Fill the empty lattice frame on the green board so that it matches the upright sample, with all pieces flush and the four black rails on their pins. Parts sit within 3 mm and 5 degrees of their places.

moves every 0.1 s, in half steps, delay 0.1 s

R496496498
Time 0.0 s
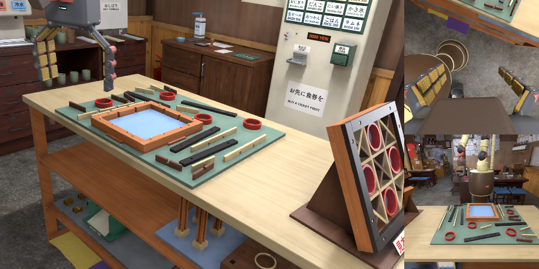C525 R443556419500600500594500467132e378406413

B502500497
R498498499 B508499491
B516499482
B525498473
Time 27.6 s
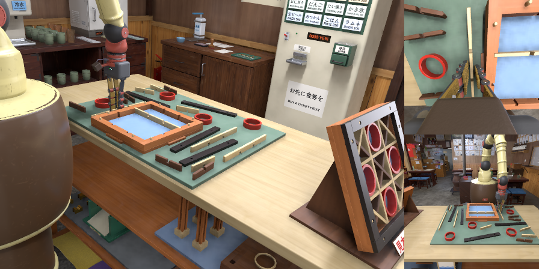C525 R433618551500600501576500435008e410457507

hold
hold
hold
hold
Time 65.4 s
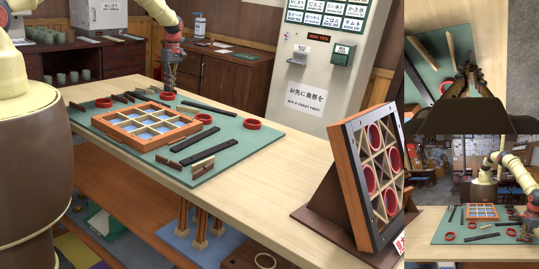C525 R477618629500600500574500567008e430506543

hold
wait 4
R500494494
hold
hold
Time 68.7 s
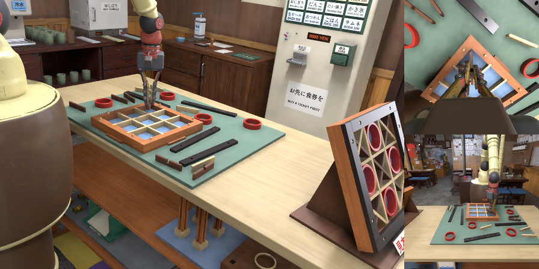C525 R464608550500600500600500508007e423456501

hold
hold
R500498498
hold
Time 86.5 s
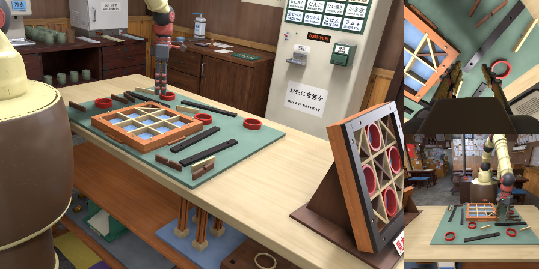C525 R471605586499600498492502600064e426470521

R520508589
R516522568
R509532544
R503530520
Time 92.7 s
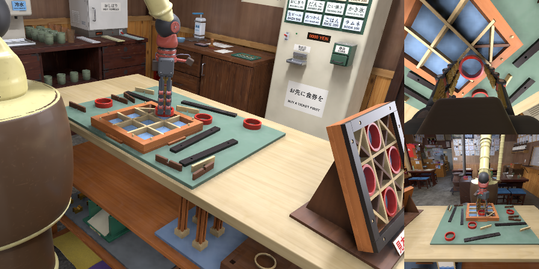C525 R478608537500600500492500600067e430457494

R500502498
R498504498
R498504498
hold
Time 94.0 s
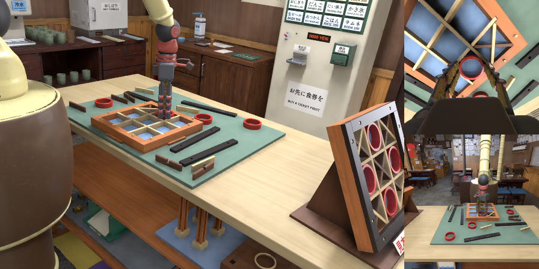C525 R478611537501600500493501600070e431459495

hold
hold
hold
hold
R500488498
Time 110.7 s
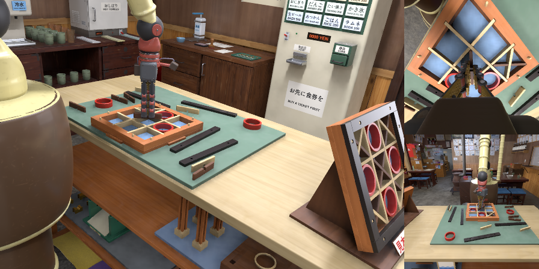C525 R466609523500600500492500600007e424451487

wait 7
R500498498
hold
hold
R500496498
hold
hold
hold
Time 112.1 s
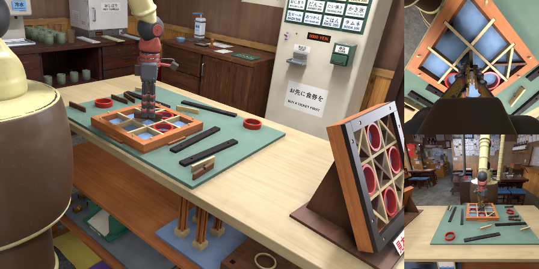C525 R466609523500600500492500600007e424451487

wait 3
R500500498
R500504498
R500504498
R500504498
R500504498
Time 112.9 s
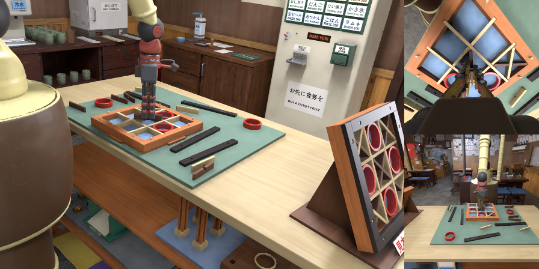C525 R466610523500600500492500600007e425452488

R498504498
R498502498
hold
hold
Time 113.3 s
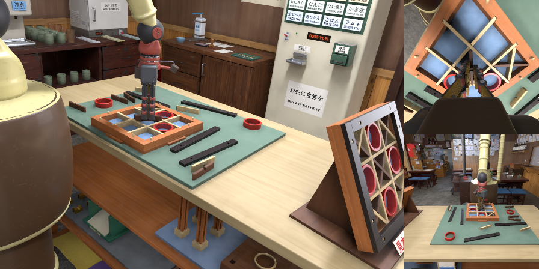C525 R466611523500600500492500600007e425452488

hold
R500504498
R498510498
R498516498
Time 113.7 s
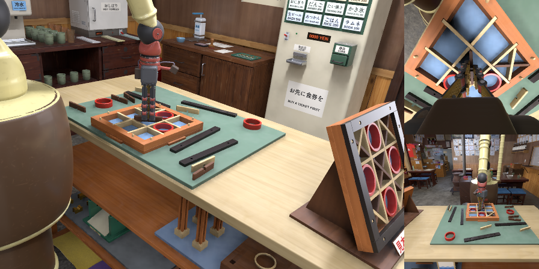C525 R466612523500600500492500600007e426453489

R500514498
R500510498
R500502498500502500515
R498500498500502500510
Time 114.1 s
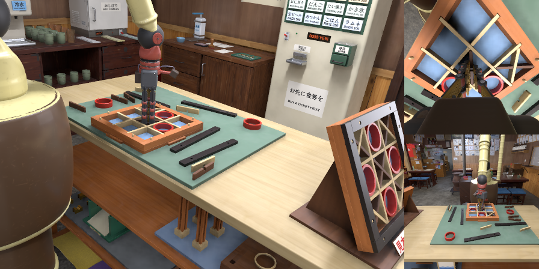C525 R466615523499600500493500600007e427455490

R498500498500500500500
hold
hold
R500496498
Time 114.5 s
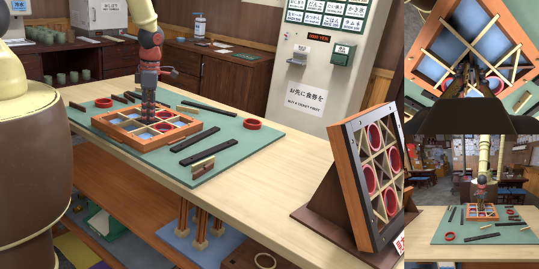C525 R466615523499600500493500600018e427455490

hold
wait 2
R498486498
R498472500
R492456506
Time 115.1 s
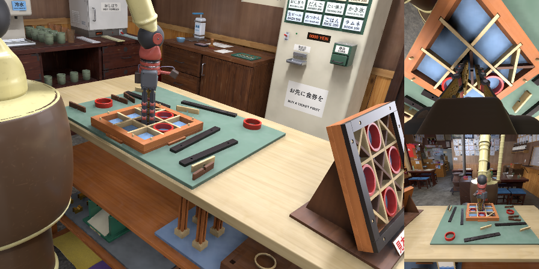C525 R466614523499600500493500600018e426453489

R480448515500500500540
R457458537500500500540
R438474558500500500540
R426490568500500500540
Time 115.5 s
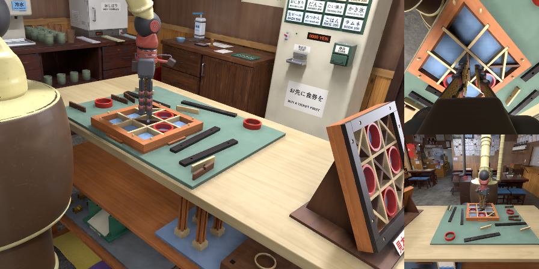C525 R460605528500600500493500600018e418448489

R424496572500500500540
R422498570500500502540
R424498570502500502540
R424498570502500502540
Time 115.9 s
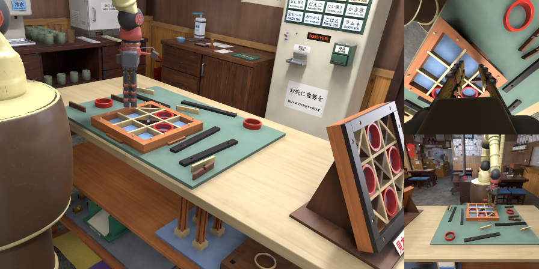C525 R444605543500600499493501600047e410449497

R424498568
R424498570
R426498570
R430504562
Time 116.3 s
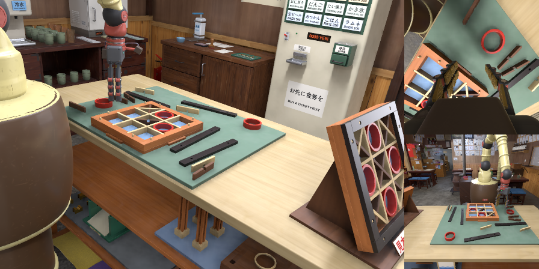C525 R428605558500600499493501600082e402450504

R441512554
R455524539
R471532525
R486530510
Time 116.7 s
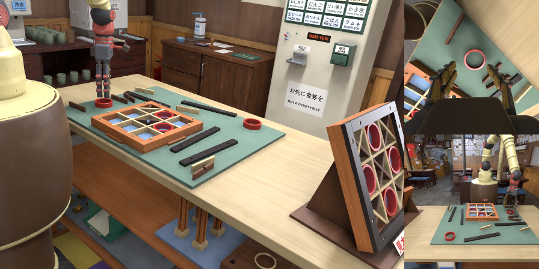C525 R417608568500600499493501600082e398455512

R496520504
R500510498
hold
R500498498
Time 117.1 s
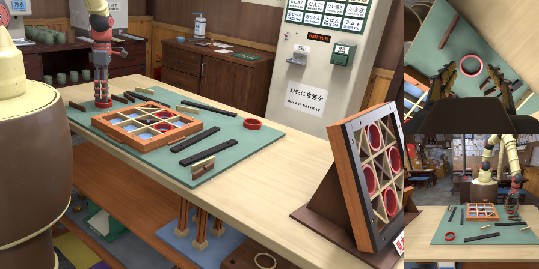C525 R416613570499600499493501600082e399457514

Re496510494
hold
hold
R498502496
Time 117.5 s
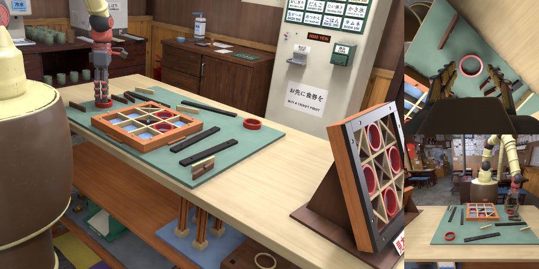C525 R416613570500600500493500600082e398457513

R498506496500498500500
R500510496
R500510498
R500506498
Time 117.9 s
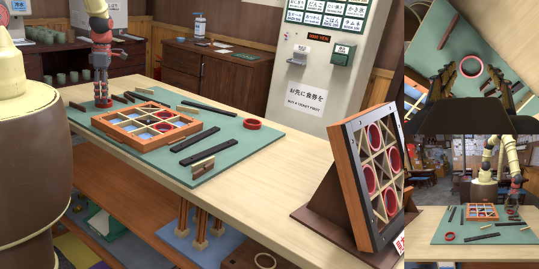C525 R415615569499600499492501600082e399459514

R500502498
hold
hold
R500496498500500500478
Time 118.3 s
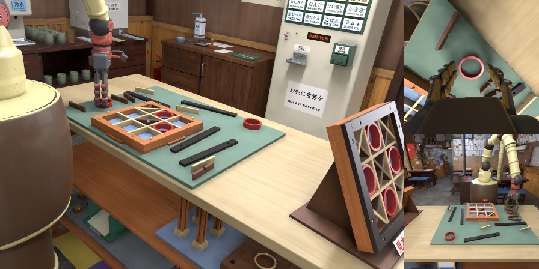C525 R415616570500600499492501600082e399459515

hold
hold
hold
hold
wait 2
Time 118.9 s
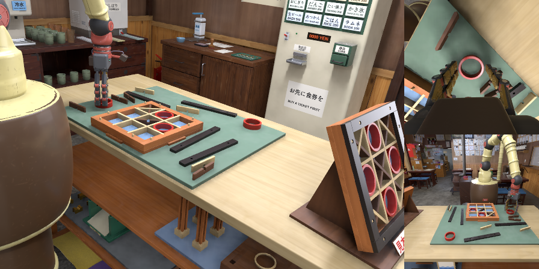C525 R415616570500600499492501600069e399459515

hold
hold
R500498498502500500492
hold
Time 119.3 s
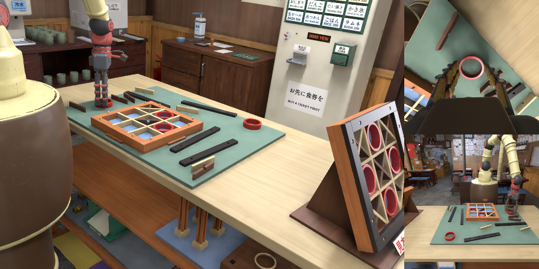C525 R415616570500600499492501600067e399459515

hold
hold
hold
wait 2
R500486498
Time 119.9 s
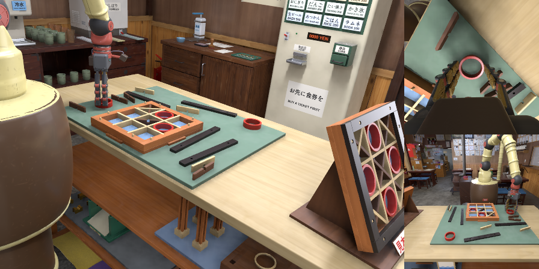C525 R415616570500600500492500600067e399459515

R502470496
R506448492
R514436482
R537442461
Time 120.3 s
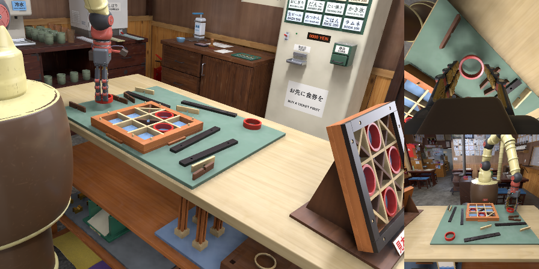C525 R417607569500600501492499600067e398453509

R560460438498500500500
R574480424
R578492422
R576498422
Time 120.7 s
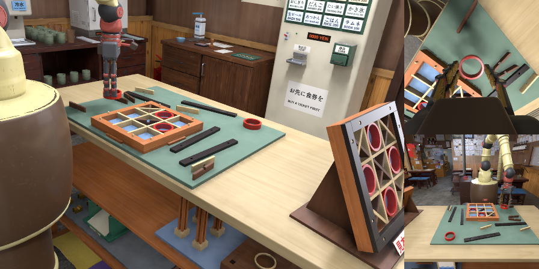C525 R431602555499600500492499600067e404448499

R576498424
R570498428
R564500434
R551506447
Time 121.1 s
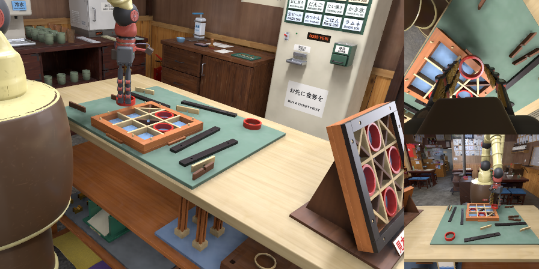C525 R447603539499600500492500600067e411447492

R537514461
R521520479
R508518490500500498500
hold
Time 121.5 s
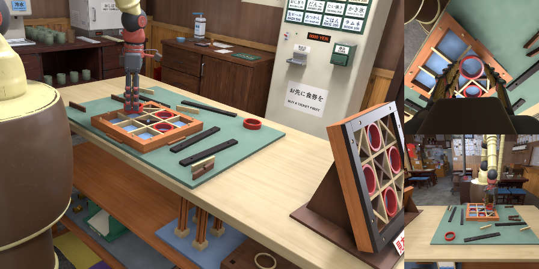C525 R451606536500600500492500600067e415449492

R498500498
hold
hold
hold
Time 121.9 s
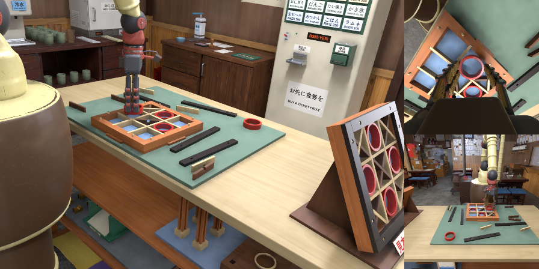C525 R451607536500600500492500600067e415449492

hold
R500498496
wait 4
R500500498
R500504498
R500506498
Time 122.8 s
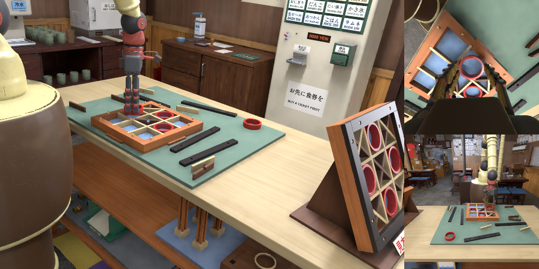C525 R451607535500600500492500600067e415450493

R500504498
R500502498
R500504498
hold
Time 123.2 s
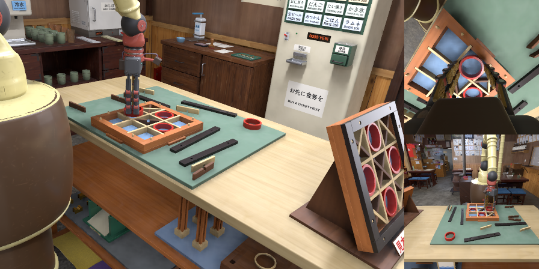C525 R451609536500600500492500600067e416451493

hold
hold
hold
R500504496
R500510498
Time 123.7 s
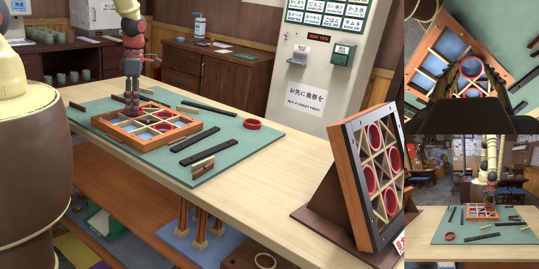C525 R451610536500600500492500600067e416451494

R500510498
R500504498500500500514
R500498498500500500511
hold
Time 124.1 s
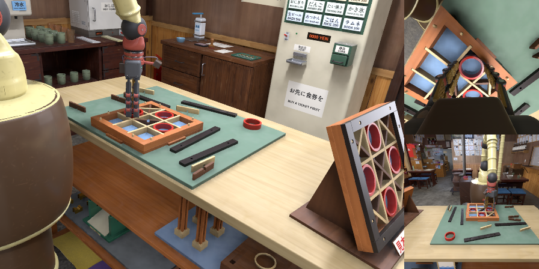C525 R451611536500600500492500600067e417452495

hold
R500498498
hold
hold
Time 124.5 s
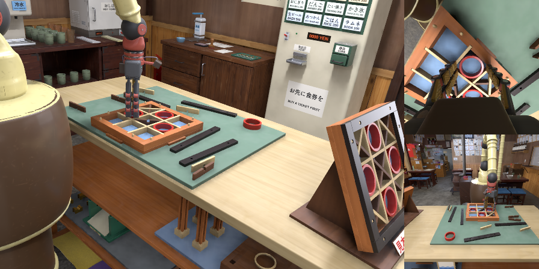C525 R451612536500600500492500600078e417452495

hold
R498486498500502500460
R496476504500504500460
R489466522502510500460
R479466541500516500460
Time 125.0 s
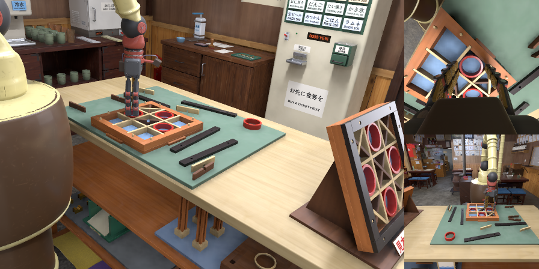C525 R451609537500600500494500600064e415450494

R466476567500526500462
R458490587500534500500
R455498595500538502500
R455498597502538502500
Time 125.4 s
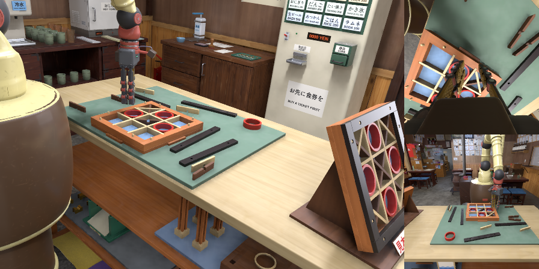C525 R442605554500600499518501598024e410451502

R455496595502540500500
R455496593502540500500
R456500587502536502500
R462506579502532502500
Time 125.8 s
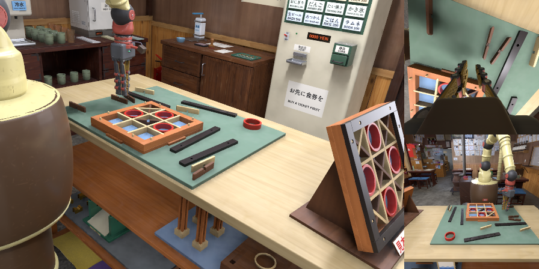C525 R434605572500600499541500591022e406456512

R470518559502524500500
R481526541502518500500
R489526520
R498518506
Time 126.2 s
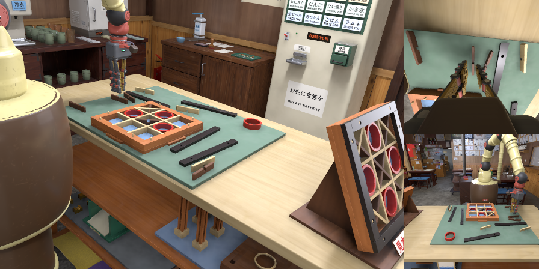C525 R428610584500600499556501583022e404462519

R500510498
R500502498502502500500
hold
hold
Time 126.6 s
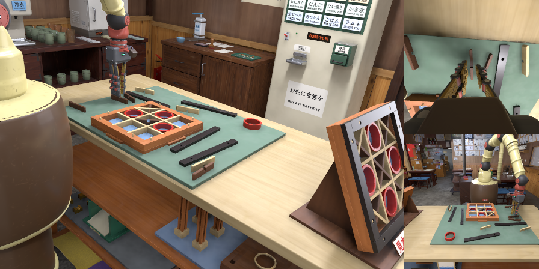C525 R428612584500600500557500582022e404463520

hold
R500502496
R500506496502500502500
R500512496
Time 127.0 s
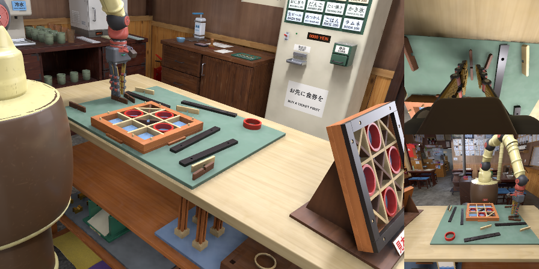C525 R427613584499600500557500582022e405463520

R500516496
R500518496
R500514498
R500508498
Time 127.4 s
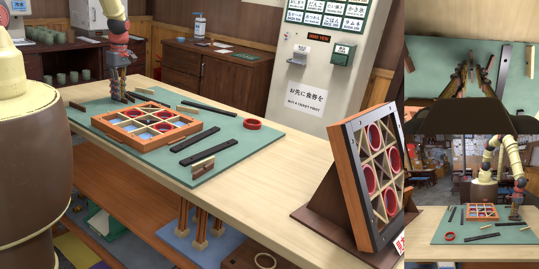C525 R428617584499600501557500582022e406466522

R500504498
hold
hold
R500496496500500500478
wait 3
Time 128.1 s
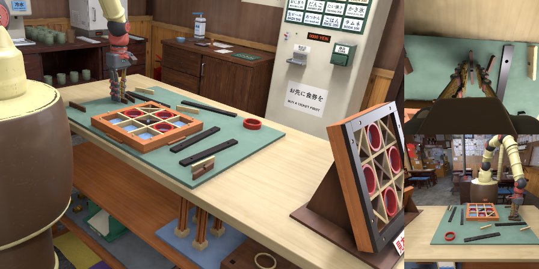C525 R428618584499600501557500582022e406466522

hold
hold
hold
hold
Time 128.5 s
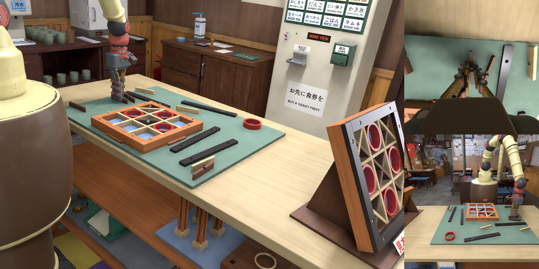C525 R428618584499600501557500582008e406466522

hold
hold
hold
hold
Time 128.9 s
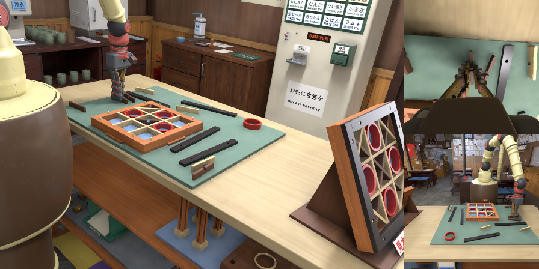C525 R428618584499600501557500582007e406466522

R500484498
R500468496
R500444488500498500500
R503434472500492500500
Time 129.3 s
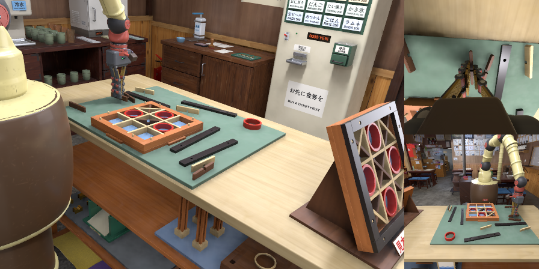C525 R428611583499600501556500583007e405462520

R510442440500482500500
R517464406498472500500
R519484390498468500500
R519494388498466500500
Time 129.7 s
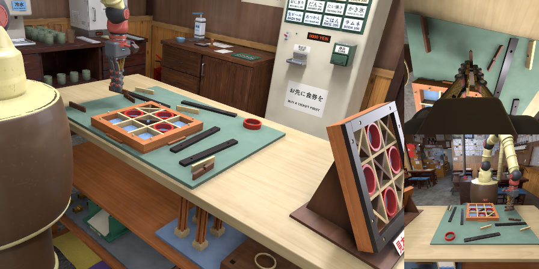C525 R431604567499600501541499591007e405453507

R517498386498466500500
R517498386498466500500
R517496386500466500500
R517498386498466500500
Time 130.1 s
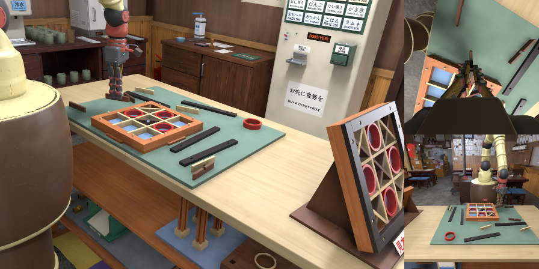C525 R434604544499600501518499598007e406447495

R517498392498468498500
R515500404498470498500
R512506422498476498500
R510514442498482500500
